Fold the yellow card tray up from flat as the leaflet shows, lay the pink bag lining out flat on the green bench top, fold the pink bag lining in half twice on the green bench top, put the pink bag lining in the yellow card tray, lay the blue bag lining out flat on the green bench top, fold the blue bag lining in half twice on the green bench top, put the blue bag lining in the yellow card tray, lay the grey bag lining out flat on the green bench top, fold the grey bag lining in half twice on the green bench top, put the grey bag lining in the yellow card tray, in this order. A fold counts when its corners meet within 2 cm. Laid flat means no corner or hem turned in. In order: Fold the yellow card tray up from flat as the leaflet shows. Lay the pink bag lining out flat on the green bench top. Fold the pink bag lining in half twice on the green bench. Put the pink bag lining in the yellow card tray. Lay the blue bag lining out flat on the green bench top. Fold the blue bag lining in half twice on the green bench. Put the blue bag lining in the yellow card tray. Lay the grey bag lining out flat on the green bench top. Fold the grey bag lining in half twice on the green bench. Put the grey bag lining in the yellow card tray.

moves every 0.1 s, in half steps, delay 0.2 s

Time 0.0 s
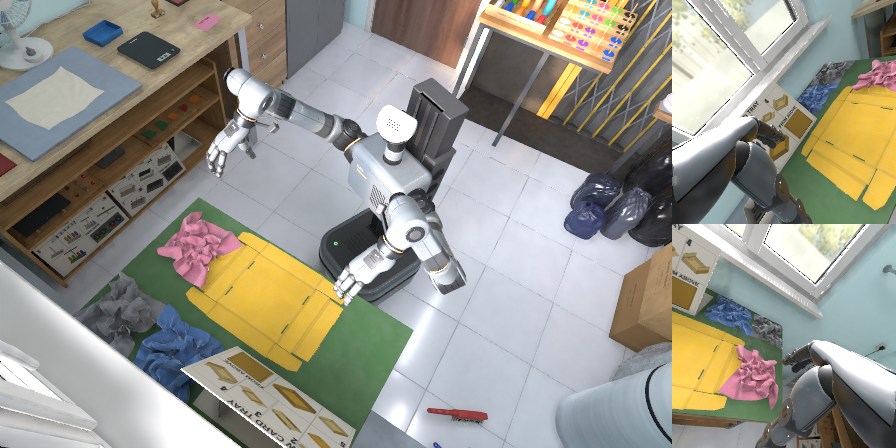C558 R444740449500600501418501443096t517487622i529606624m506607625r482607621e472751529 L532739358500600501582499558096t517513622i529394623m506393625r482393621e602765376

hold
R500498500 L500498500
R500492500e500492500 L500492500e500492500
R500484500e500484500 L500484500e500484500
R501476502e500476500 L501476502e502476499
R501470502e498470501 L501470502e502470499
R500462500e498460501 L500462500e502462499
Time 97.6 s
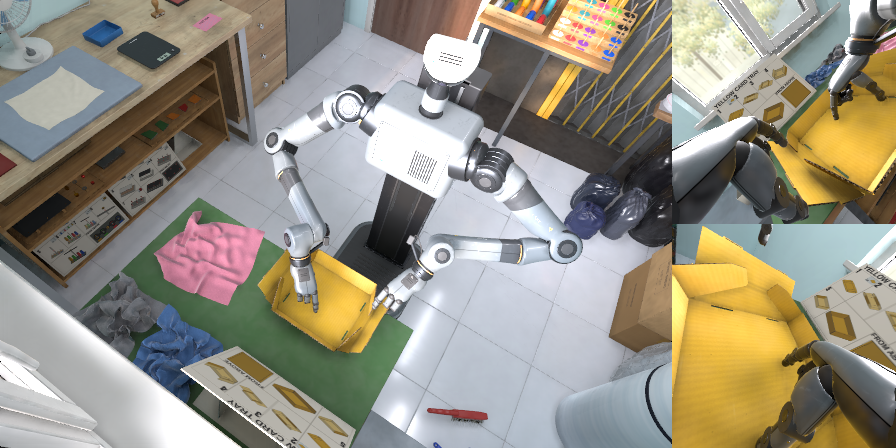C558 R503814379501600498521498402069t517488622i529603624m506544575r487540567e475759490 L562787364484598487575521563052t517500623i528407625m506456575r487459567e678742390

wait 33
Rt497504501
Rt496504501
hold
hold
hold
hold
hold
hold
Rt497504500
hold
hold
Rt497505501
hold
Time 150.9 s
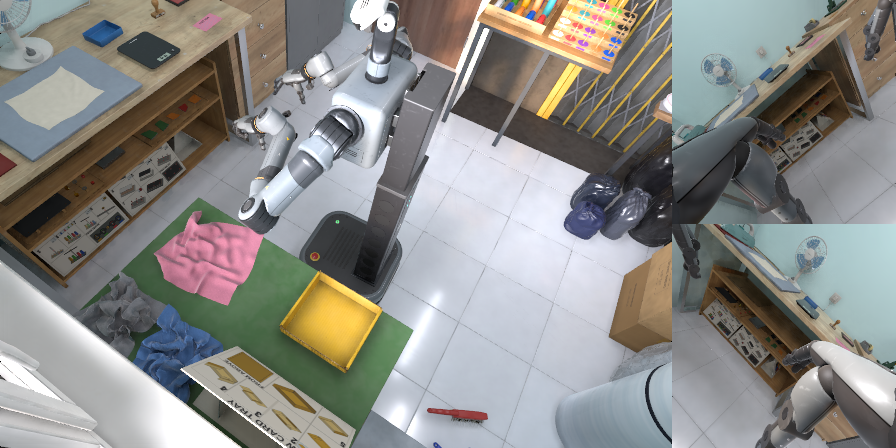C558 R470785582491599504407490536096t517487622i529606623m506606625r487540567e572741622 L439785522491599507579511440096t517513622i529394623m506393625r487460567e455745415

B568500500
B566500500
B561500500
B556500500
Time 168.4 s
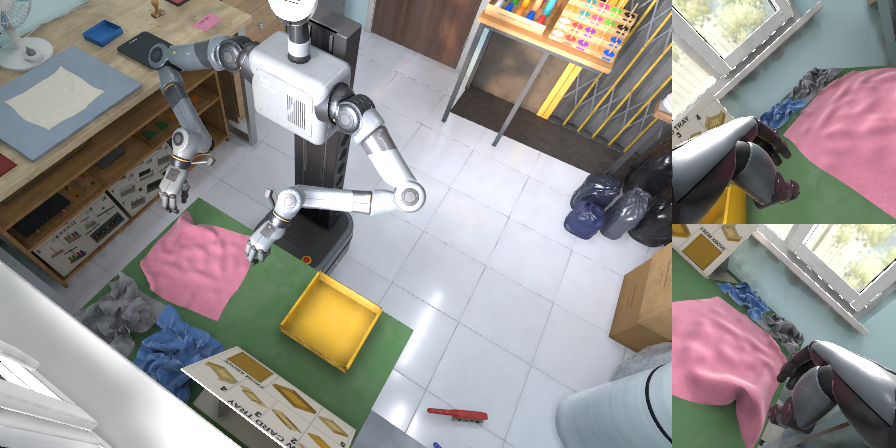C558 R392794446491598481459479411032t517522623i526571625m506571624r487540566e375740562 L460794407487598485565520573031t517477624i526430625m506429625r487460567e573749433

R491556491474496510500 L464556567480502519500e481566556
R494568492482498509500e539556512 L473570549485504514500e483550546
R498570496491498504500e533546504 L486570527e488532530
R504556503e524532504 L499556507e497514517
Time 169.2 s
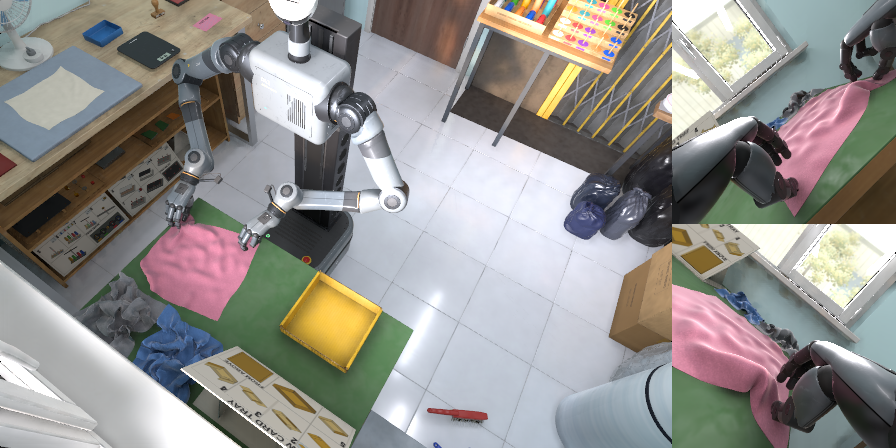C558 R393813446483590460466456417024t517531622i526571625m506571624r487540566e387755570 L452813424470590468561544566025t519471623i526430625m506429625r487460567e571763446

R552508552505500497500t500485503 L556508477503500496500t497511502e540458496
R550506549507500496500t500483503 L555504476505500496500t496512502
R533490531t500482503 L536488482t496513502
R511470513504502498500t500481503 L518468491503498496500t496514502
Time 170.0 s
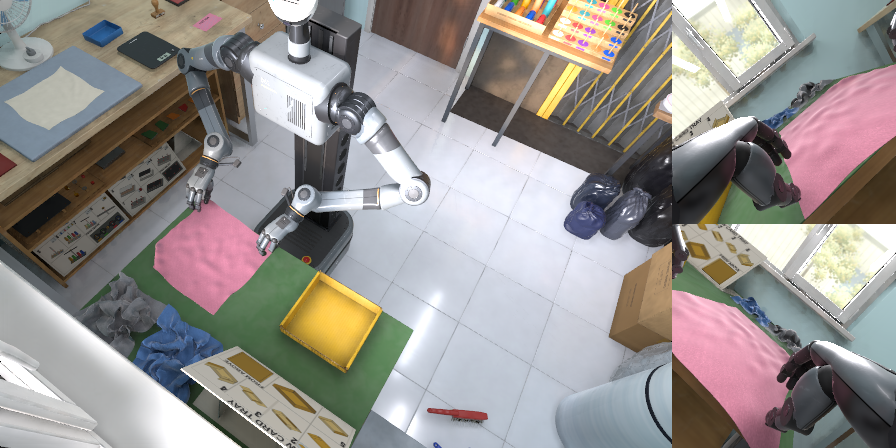C558 R404804460485593466462463415041t517513625i526571625m506571624r487540566e386746578 L469804418475593472562537569038t515484625i526430625m506429625r487460567e584745442

Lt501496499
hold
hold
hold
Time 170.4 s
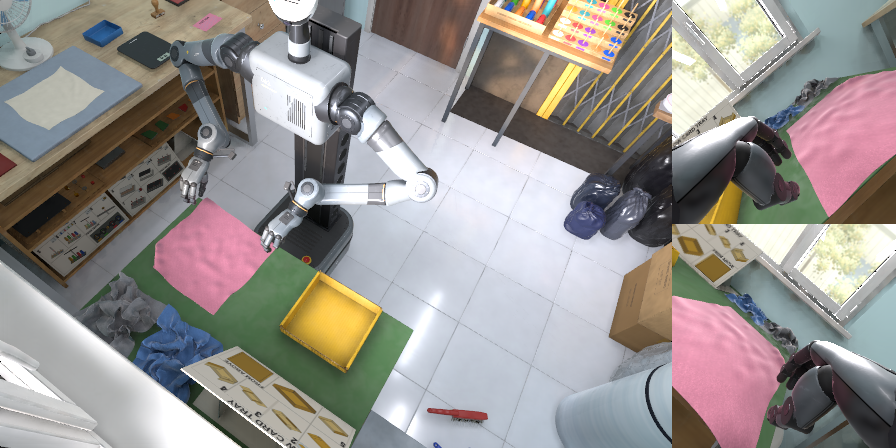C558 R403800461485594469461466415033t517522624i526571625m506571624r487540566e385744578 L471800418478594475562534571032t516478624i526430625m506429625r487460567e585743440

R486502458498500501500 L489496486
R474504415496500502500e489542432 L476494469500502500500
R469504395e487546415 L470492461502504499500
R469504395498500501500e492540415 L470494461
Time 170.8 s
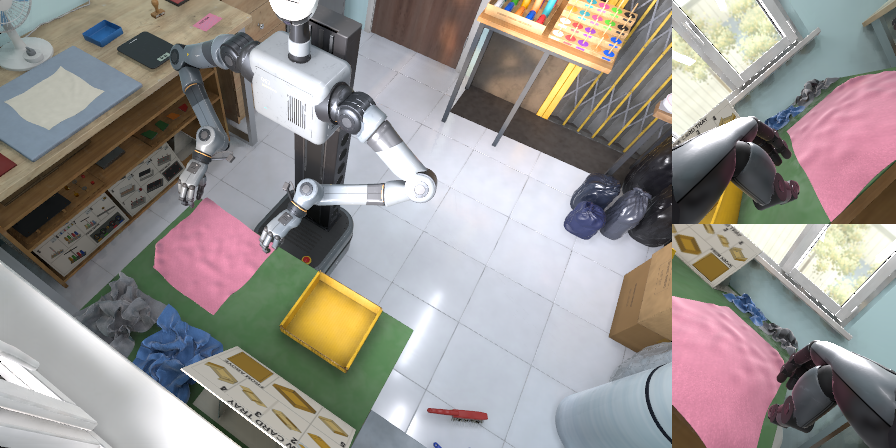C558 R400800452485594468461465415032t517522624i526571625m506571624r487540566e384749571 L469799415477594474562534570031t517477623i526430625m506429625r487460567e583744439

R471504399496500500500e495534416 L472492465502504499500
R472502400494500501500e498528414 L473490467
R472502400496500502500e501522415 L473492467502504499500
R471504399496500502500e505518413 L472492465
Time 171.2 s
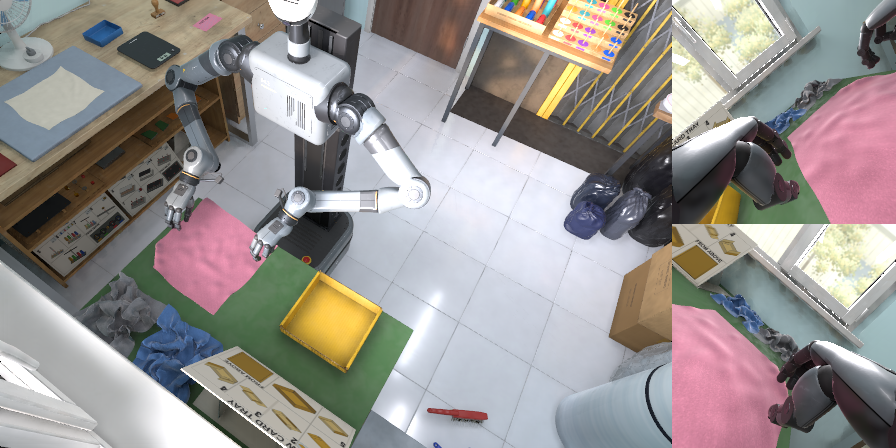C558 R393801428484593466461463416032t517522624i526571625m506571624r487540566e382756553 L462797406478595477565532569031t517477623i526430625m506429625r487460567e578744434

R468504398496500502500e509512413 L471492463502502499500
R470506401496500502500e513510416 L468492462500504500500
R476522418496500502500e520512428 L456492455500504500500
R482542440496500500500e526518448 L441496447500504500500
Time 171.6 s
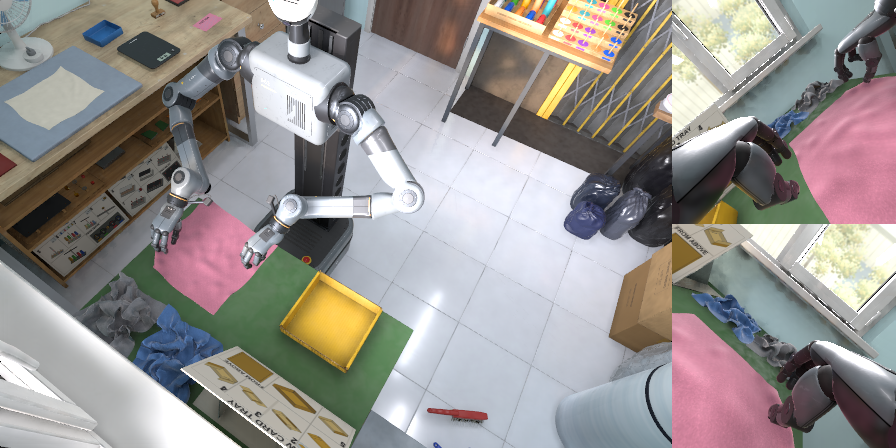C558 R387802408483592465462461416032t517522624i526571625m506571624r487540566e384759534 L456796399478595478566531568031t517477623i526430625m506429625r487460567e573744429

R489552468e526520472 L431498449498506501500
R490552494e521520492 L429502455496506502500
R471532518e503508516 L437502466497506504500
R449516536e487494533 L446504475
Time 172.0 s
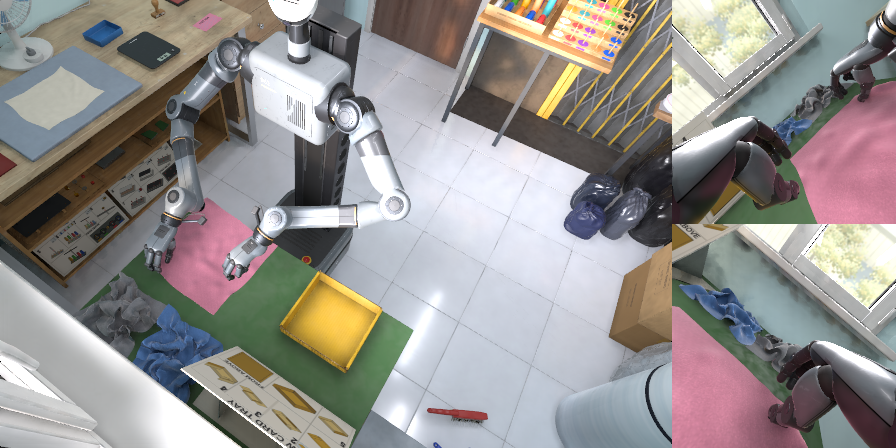C558 R384812400483591463462459417030t517524624i526571625m506571624r487540566e388763526 L442796388477595478569532565031t517477623i526430625m506429625r487460567e560748422

R432514542e481488538 L447506479498502501500
R429512541t498493501e481486538 L447506477498502501500
R429510541t497491501e483486537 L447506479498504501500
R437510540t497490501e484486535 L452506479
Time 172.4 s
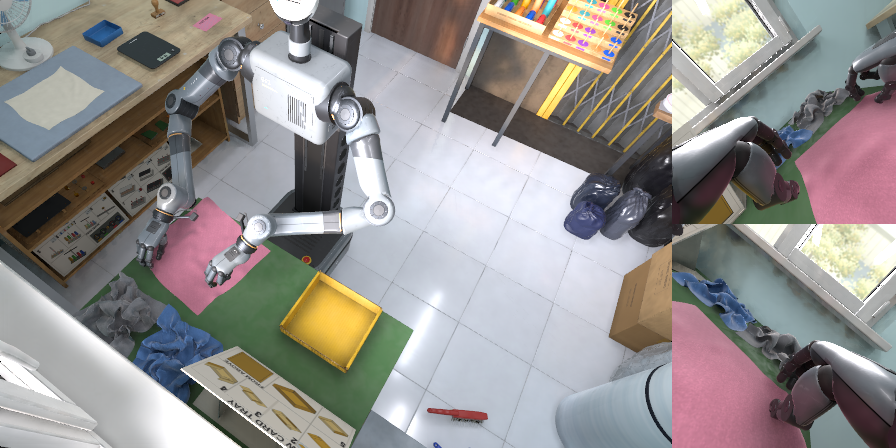C558 R373812407483591463462459417025t519529623i526571625m506571624r487540566e385760533 L430797383475594478570533563031t517477623i526430625m506429625r487460567e549750420

R459510526t496489501 L472504487
R482510513t496488501
R495510504t496488501 L499500498
Rt496487501
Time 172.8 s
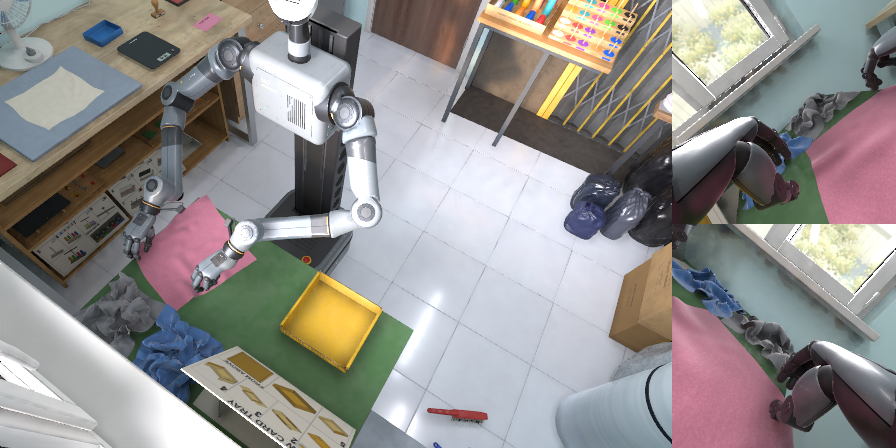C558 R364812412483591463462459417027t518527623i526571625m506571624r487540566e382758538 L424798381475594478571534562031t517477623i526430625m506429625r487460567e543751419

hold
Rt497487502
hold
Rt498486502
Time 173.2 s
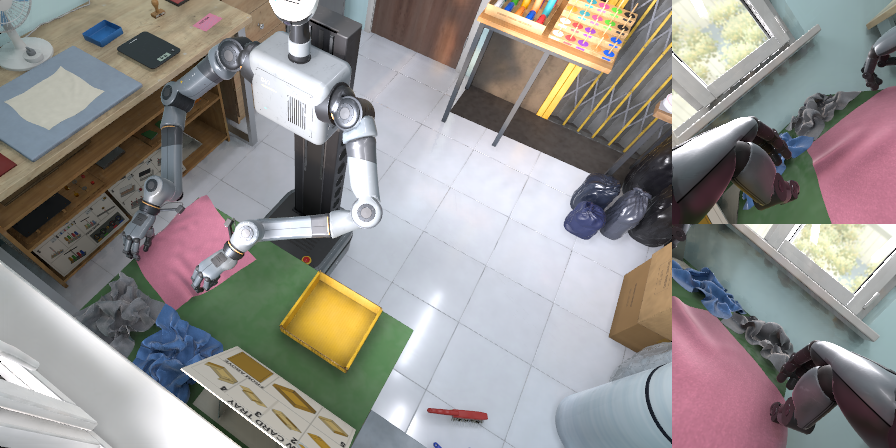C558 R365812412483591463462459417029t516525623i526571625m506571624r487540566e382758537 L424798380475594477571534562031t517477623i526430625m506429625r487460567e543751419

R496514506 L498500501
Rt498486501
R497514508t498486501
Rt498485501
hold
Rt498485501
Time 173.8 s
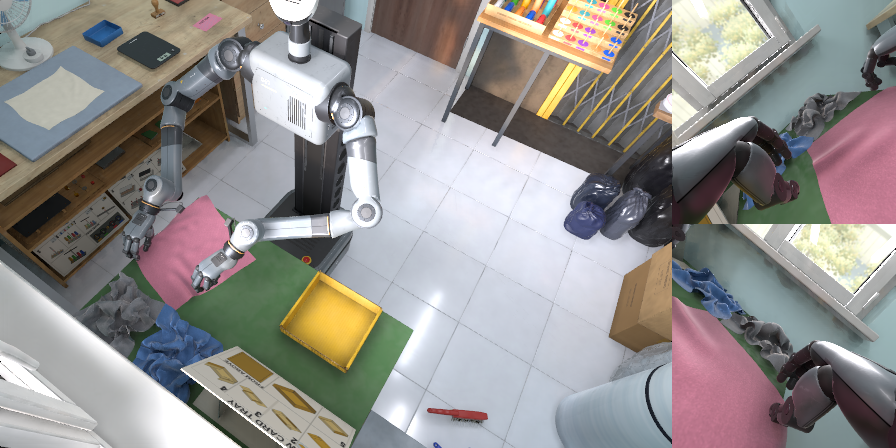C558 R364812412483591463462459417030t517525623i526571625m506571624r487540566e382758538 L424798381475594477571534562031t517477623i526430625m506429625r487460567e543751419

Rt498485501
hold
R500514504t498484501 L488504493501500502500
L453512476497500504500
L420520463495500504500
L407526459495500504500
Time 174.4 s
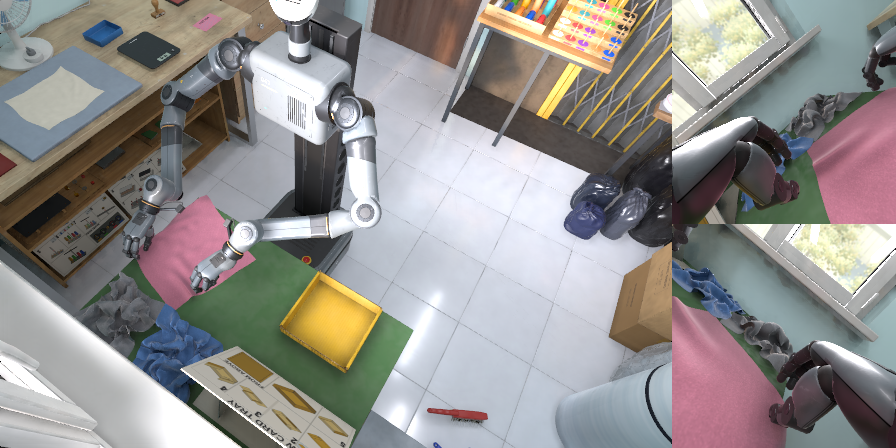C558 R365812412483591463462459417032t516523623i526571625m506571624r487540566e382758538 L420799378473594477570535562031t517477623i526430625m506429625r487460567e539753419

L407528459496500506500
L414536460496500506500e397508521
L428544466495500504500
L459552480
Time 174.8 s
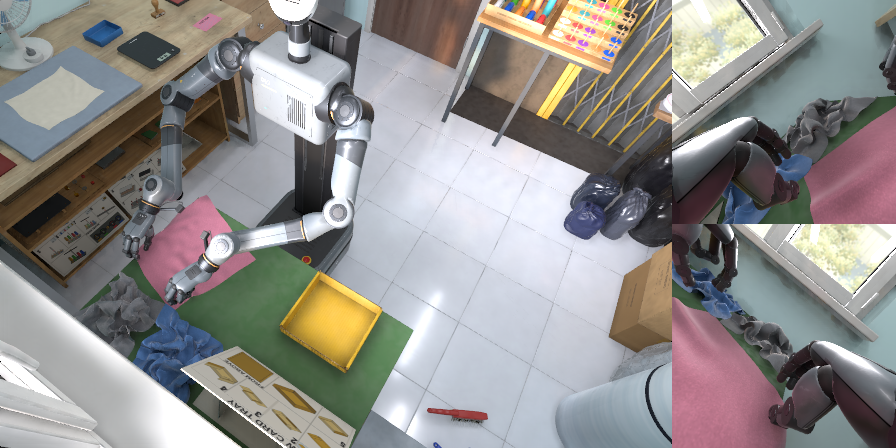C558 R364812412483591463462459417032t516522624i526571625m506571624r487540566e382757538 L401805370470592475569539560031t517477623i526430625m506429625r487460567e517755422

R504516500 L493552495
R519516489t499486501 L530534492500496500500
R535518476 L551512486501494502500
R544518467 L562510481500494500500
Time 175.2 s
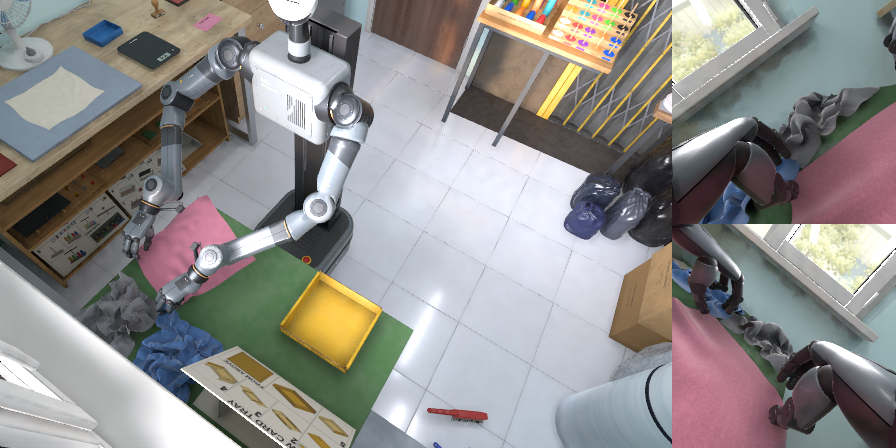C558 R365811411483591463462459417033t513521623i526571625m506571624r487540566e382758536 L398813368469591473569541560028t517474623i526430625m506429625r487460567e510758427

R549520463t504489501 L563510478500494500500t499505501
R549520463t506491501 L563510478500494500500e557504490
R546522462t508493501 L564510480500494500500t498506502
R547522459t509494501e526516463 L564510480501494497500t498507502
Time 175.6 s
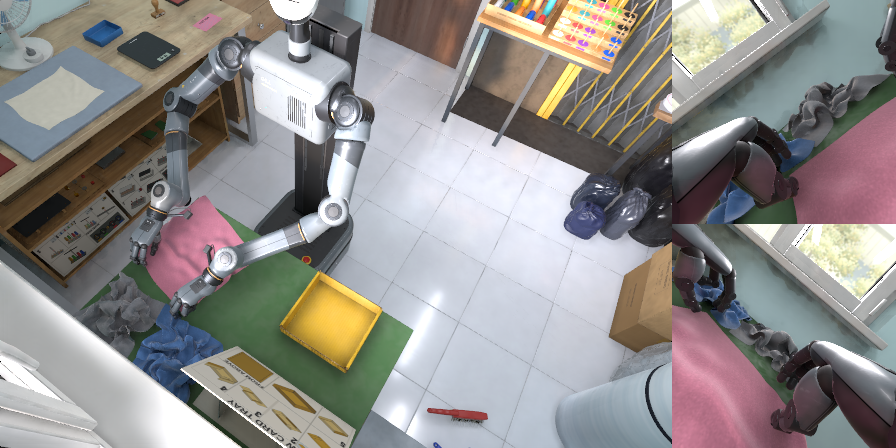C558 R374811404482591463462459417036t511518624i526571625m506571624r487540566e385760530 L410813364470591472566542563027t518473623i526430625m506429625r487460567e522760425

R547522459t510495502 L561510479501494497500t498508502
R544522458 L561510479500494500500t497509501
R539514466t508495501 L554506483500494500500
R523494480 L532486489t497509500
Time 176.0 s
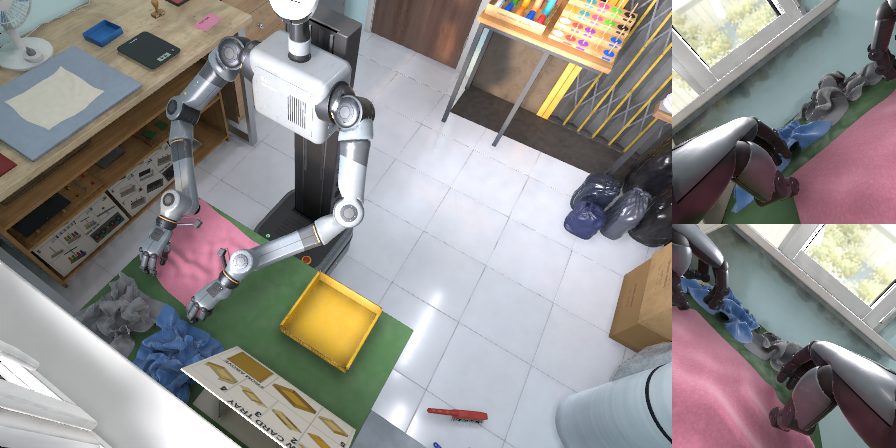C558 R383811396483591463462460417033t516521624i526571625m506571624r487540566e389762522 L423813361471591470563542566028t518474624i526430625m506429625r487460567e533760424

R510476502t505494500 L517468503503500496500t497508500
R505466542504502498500t501498500 L526462534504500494500t500501500
R512468574509500496500t496505499e462480559 L544466563507500492500t501496500e564468489
R516470588511500495500t495507499e460476564 L556472575509498491500e571468494
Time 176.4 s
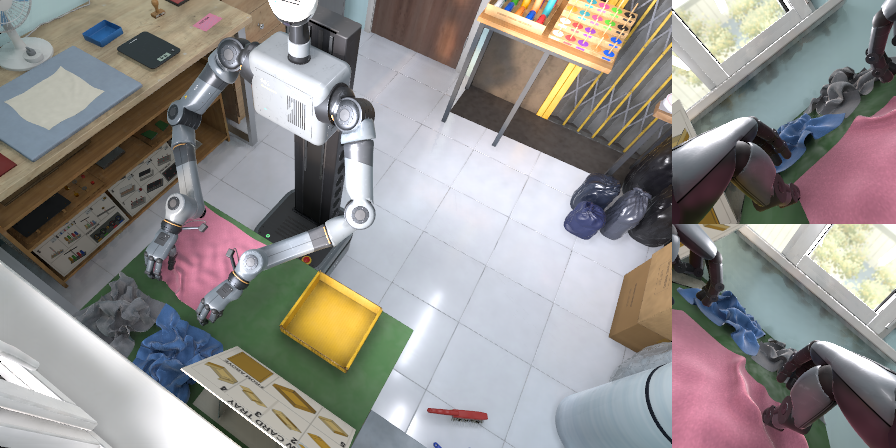C558 R387807396484592465461461416039t522516625i526571625m506571624r487540566e388762523 L430808362473592472562539568036t515482624i526430625m506429625r487460567e542757423

R518474587513500494500e467476565 L557476572509498491500t501496500e566468499
R516478583513500494500e472474562 L556478570511498490500
R516478583513500496500 L556478570511498490500
R516476583513500496500 L556476570511500490500
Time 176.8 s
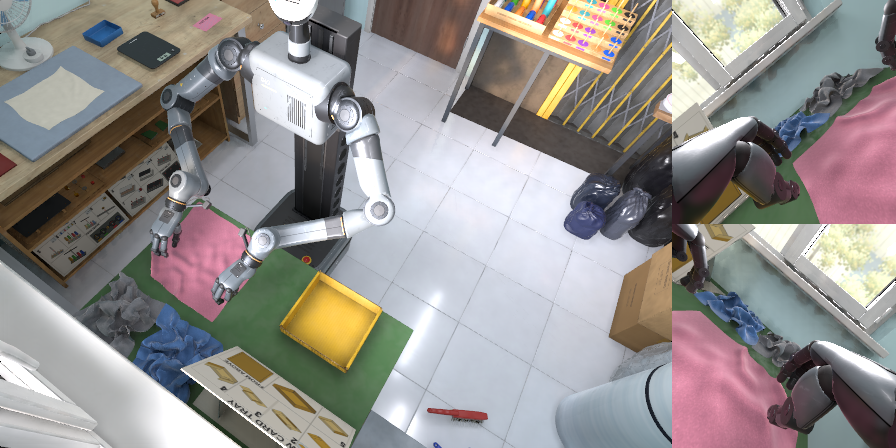C558 R390801417488596473460470413032t517522624i526571625m506571624r487540566e381756537 L443801379480595478564530571031t516477624i526430625m506429625r487460567e556750422

R517474585513500494500 L556474570511500490500
R517474585513500494500 L556474570511498490500
R516476583513500494500e481454558 L556476570511498490500e547462510
R516476583513500496500 L557476572511498490500e547456510
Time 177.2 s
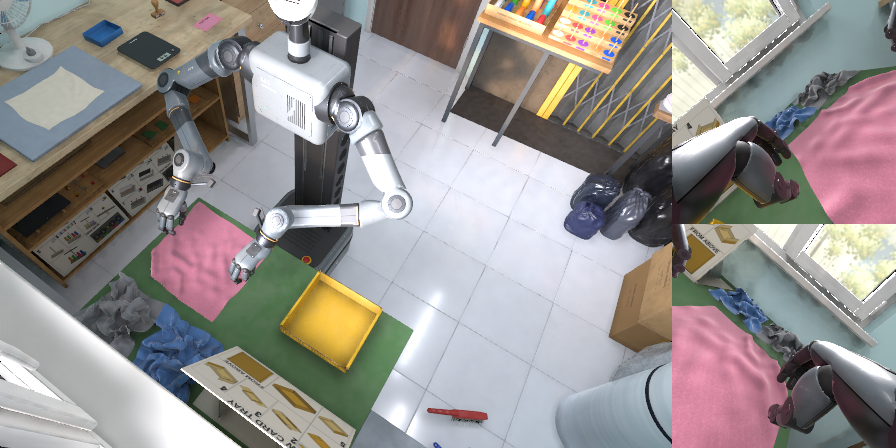C558 R393796433491598480459478412032t517522624i526571625m506571624r487540566e377750551 L454796393485598484565522573031t516477624i526430625m506429625r487460567e567744424

R514478575513500496500 L550478562509498491500
R510488544 L531488536
R504498513
hold
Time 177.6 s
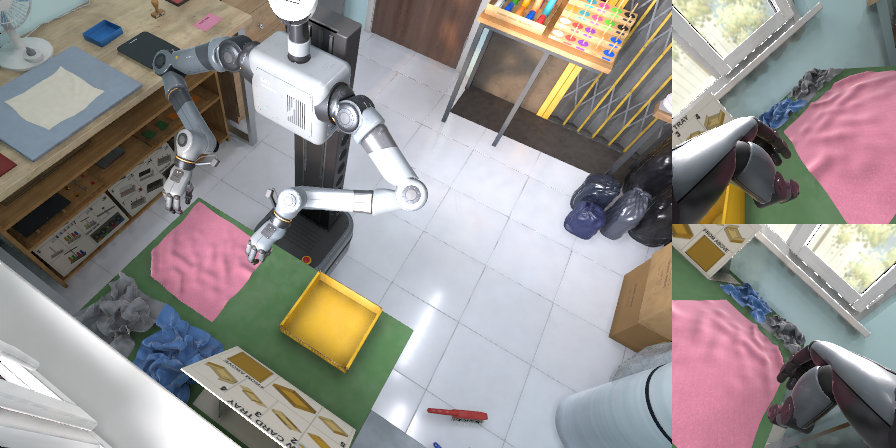C558 R397792448494599487458485410032t517522624i526571625m506571624r487540566e375741560 L464792405490599489565515575031t516477624i526430625m506429625r487460567e575737427

hold
hold
R501498502
R501498502
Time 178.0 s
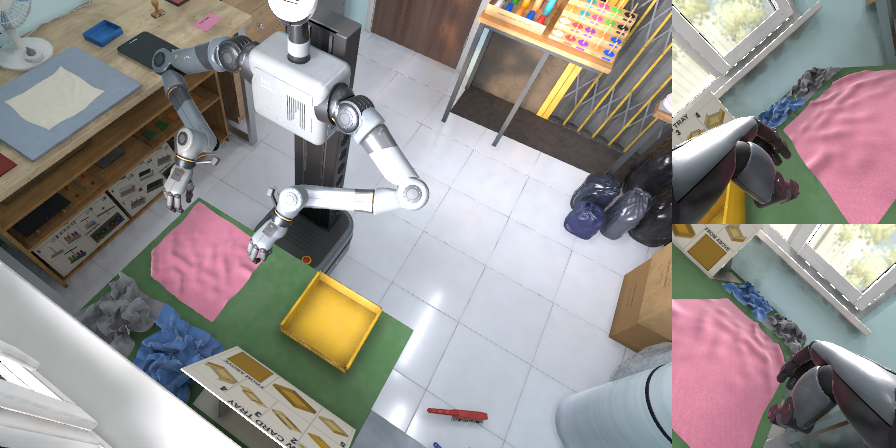C558 R396792448494599488458486410032t517522624i526571625m506571624r487540566e375741560 L464792405491599490565514575031t516477624i526430625m506429625r487460567e575736427

R499498503
hold
R500500500
hold
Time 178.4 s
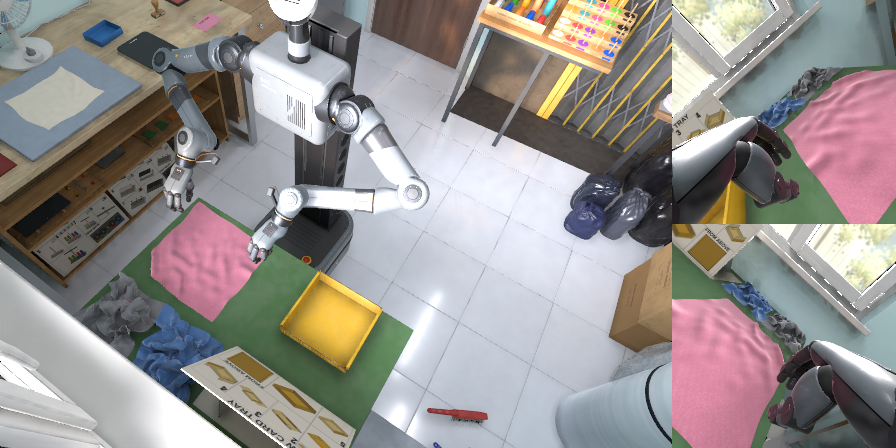C558 R396792448494599488458486410032t517522624i526571625m506571624r487540566e375741561 L464792405491599490565514575031t516477624i526430625m506429625r487460567e575737427

Rt499499500i500501500m500502500
R498520501491500504500t499494500i501507500m500507500 L485520505492500506500t500505500i501494500m500494500
R496548502478500509500t500488500i501512500m500512500 L466546512481500516500t500511500i501489500m500489500
R496566506470500512500t500484500i502516500m500516500 L456564519477500520500t500516500i502484500m500484500
R497570508470498512500t500481500i502518500m500518500 L457568521477500520500t500518500i502483500m500483500
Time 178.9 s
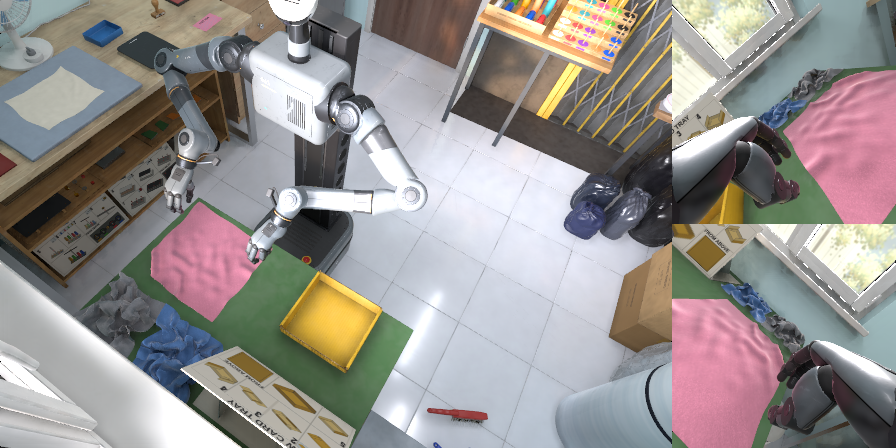C558 R396796448491598480458478412043t517518624i526577625m506577625r487540566e378745563 L460797406485597483564522574040t516481624i526425625m506424625r487460567e573744429

R501566506478498511500 L470566517483500515500t500515500i501486500m500486500e478560533
R502558504 L486558509t500509499
R508538512 L506538513
R518518527e508498521 L521516530
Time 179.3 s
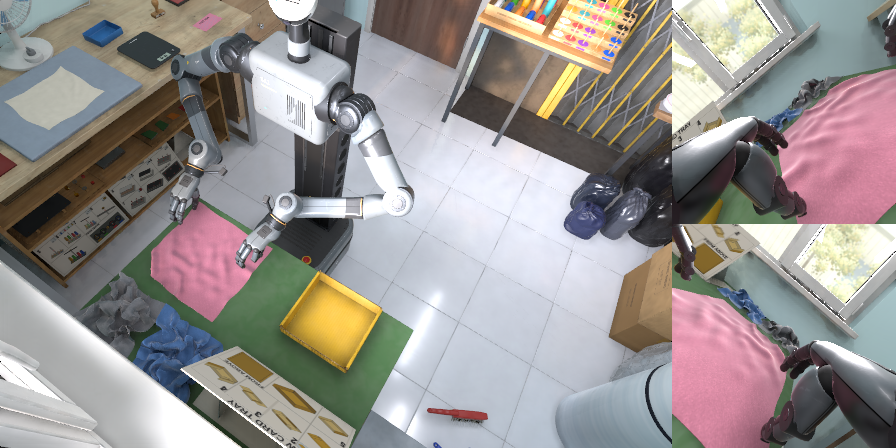C558 R395809448484593466461462416078t516500624i528594625m506594625r487540566e387754570 L454810409476593472561537570076t516500624i528407625m506407625r487460567e569757436

R523516538 L529512541t501505500
R525514541t502491499 L528510544500500500500t501509500
R518498533497500499500t502487499 L523494533496500502500t501512499
R511476519494500501500t502485498 L515474517495500504500t501514499
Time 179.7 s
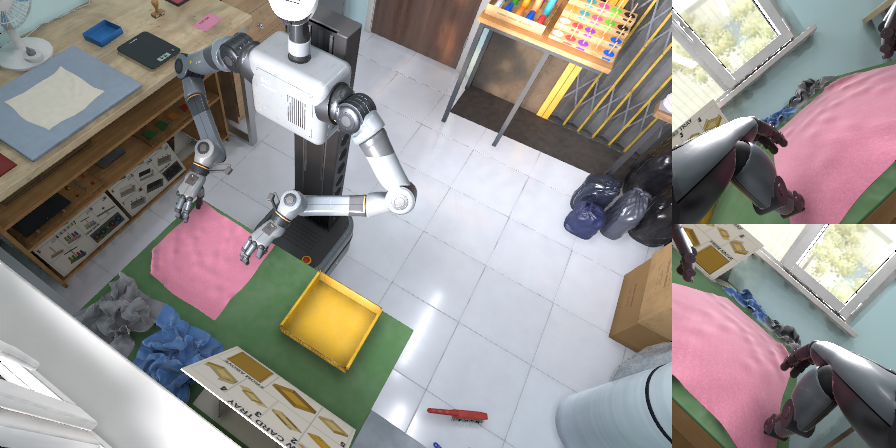C558 R400810455484593466461463416069t516509624i528594625m506594625r487540566e388753574 L458811416475593472561538570070t516492624i528406625m506406625r487460567e573757440

R517470530484500508500t501487498e517486540 L520470528487500511500t501511498e527486518
R536482560471502514500t500498500e541484567 L540484559478500519500t500501500e542488540
R546512576466502517500t499503501e554492569 L551514573472498525500t500496500e540498554
R544542572465500515500e548504548 L548542570470500526500e524512549
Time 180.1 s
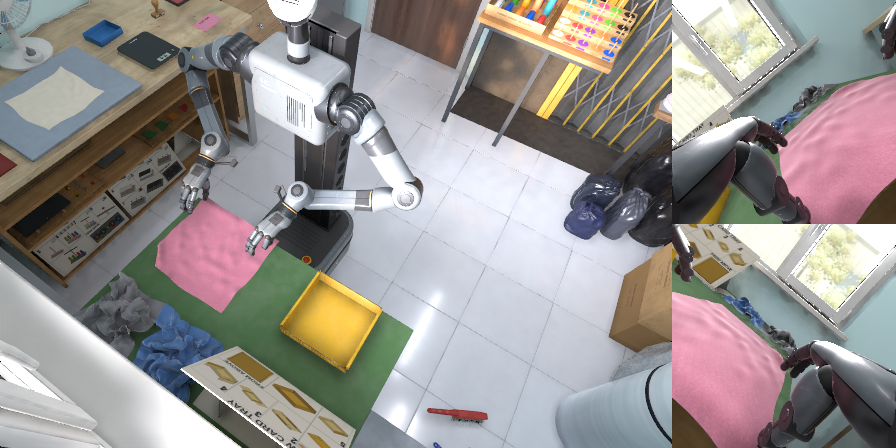C558 R404806462479588456463452421084t518494623i528594625m506595625r487540566e393750584 L463806423468588464557548566084t517506623i528406625m506406625r487460567e580755445

R525564541465498515500e531524509 L528564540472500525500e498526532
R503576510465498515500t500502500 L505576506472500525500
R484558477476498510500 L484558477479502517500
R472528456 L472528456
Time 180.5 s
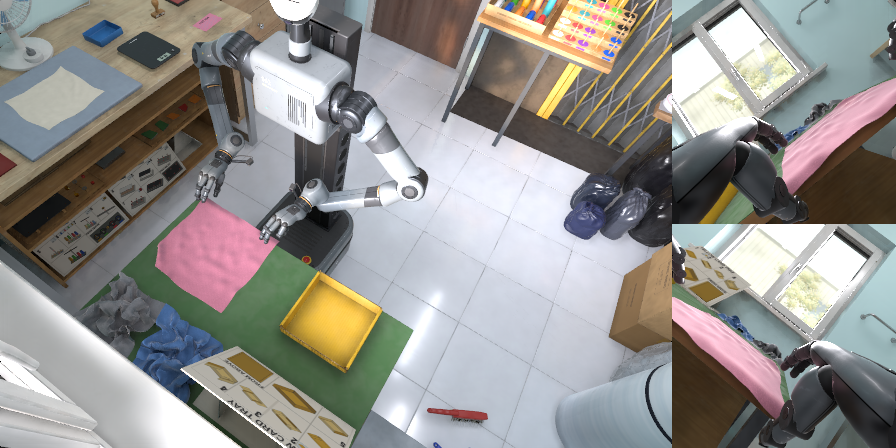C558 R410817472470570436470429436080t517498624i528594625m506595625r487540566e400755588 L469817432454570446546571553079t517501623i528406625m506406625r487460567e580760452

R477492462498500501500 L476492460
R489470483 L489470483
R498470496 L499470498
hold
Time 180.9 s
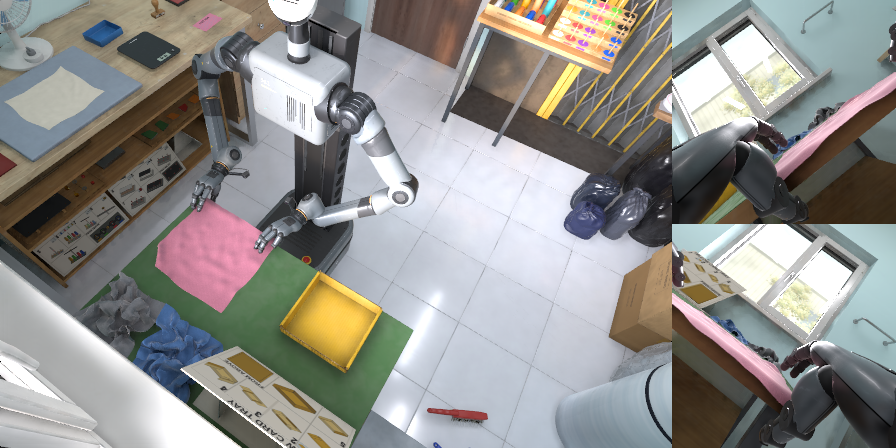C558 R405817464469567432472426439079t517499624i528594625m506595625r487540566e399758583 L465818425451567444544574550079t517501623i528406625m506406625r487460567e576762450

hold
R500500500
Rt500501500m500499500 Lt499497501m500501500
R502498504t500506500i499494500m500493500 L504498503t499498501i499505500m500506500
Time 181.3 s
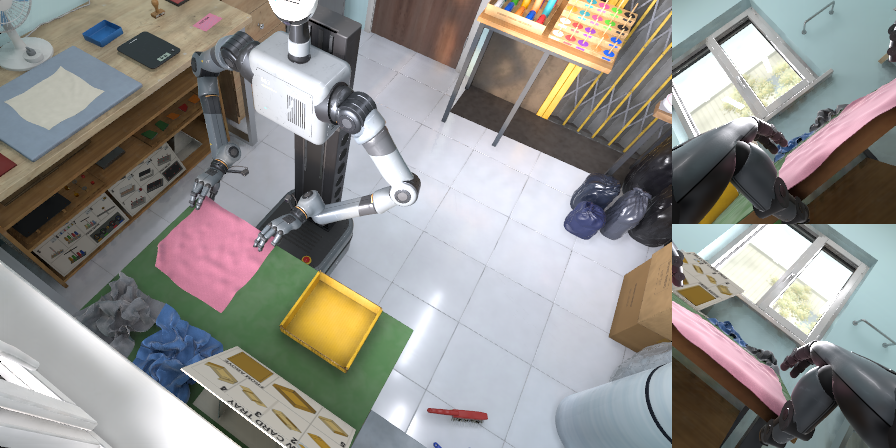C558 R405816464469567433472426439079t517499624i528594625m506595625r487540566e399757584 L465816425451567444544574550081t517503623i528406625m506406625r487460567e577761450

R503498510t500512500i499489500m500488500 L508498507i499511500m500511500
R504498513t500511500i499489500m500488500 L509498509t500499500m500511500
R504500513t500511500i499490500m500488500 L510498511501500502500t500501500i499510500m500512500
R506498513t500510500i499489500m500488500 L510498511i499511500m500512500
